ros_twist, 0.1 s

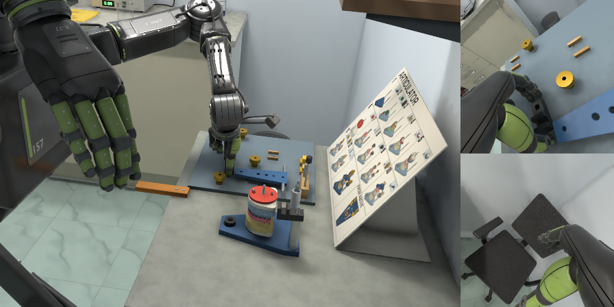R 356 -309 379, 0 0 -100, 86 -51 0, 96, tips 15 -12 123, 21 106 124, 4 106 125, -13 107 122, -28 104 102. L 392 293 25, 0 0 -100, 20 -98 0, 60, tips 15 -9 124, 23 -84 125, 6 -85 125, -10 -40 66, -21 -39 59. Base. Camera 583 -726 645, -16 85 -49, 97 22 7

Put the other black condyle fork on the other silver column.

right_twist: {linear: {x: 0.000, y: 0.000, z: 0.000}, angular: {x: 0.00, y: 0.00, z: 0.00}}
right_gripper: {position: 0.096}
right_thumb: {thumb_x: 0.000, thumb_y: 0.000, thumb_z: 0.000}
right_index: {index_x: 0.000, index_y: 0.000, index_z: 0.000}
right_middle: {middle_x: 0.000, middle_y: 0.000, middle_z: 0.000}
right_ring: {ring_x: 0.000, ring_y: 0.000, ring_z: 0.000}
right_little: {little_x: 0.000, little_y: 0.000, little_z: 0.000}
left_twist: {linear: {x: 0.000, y: 0.000, z: 0.000}, angular: {x: 0.00, y: 0.00, z: 0.00}}
left_gripper: {position: 0.045}
left_thumb: {thumb_x: 0.000, thumb_y: 0.000, thumb_z: 0.000}
left_index: {index_x: 0.000, index_y: 0.050, index_z: 0.000}
left_middle: {middle_x: 0.000, middle_y: 0.050, middle_z: 0.000}
left_ring: {ring_x: 0.000, ring_y: 0.000, ring_z: 0.000}
left_little: {little_x: 0.000, little_y: 0.000, little_z: 0.000}
cmd_vel: {linear: {x: 0.000, y: 0.000}, angular: {z: 0.00}}
